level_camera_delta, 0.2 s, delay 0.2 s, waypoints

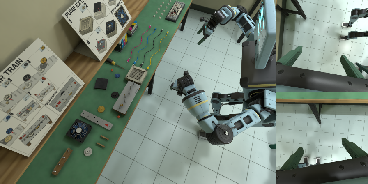R 485 951 1010, -34 94 5, 16 0 99, 110. L 279 960 521, 12 97 23, 87 0 -48, 110. Base. Camera 1892, 0 88 48, 100 0 0

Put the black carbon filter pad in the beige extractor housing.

R499500499500500500500 L498501499500500500500 B519519502
